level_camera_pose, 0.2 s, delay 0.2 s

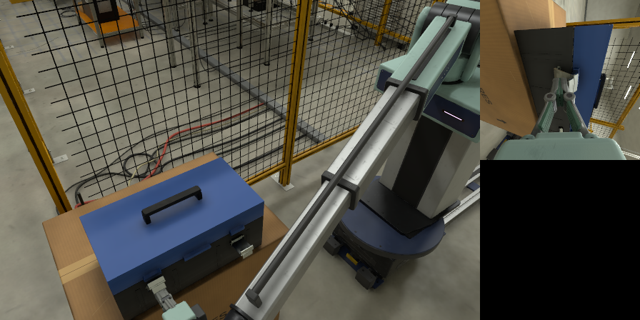R -171 732 403, -54 31 78, -18 -95 26, 0. Camera 1394, 0 65 76, 100 0 0
R457683351446531578482405526000

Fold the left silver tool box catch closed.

R456681353447531579483405526000
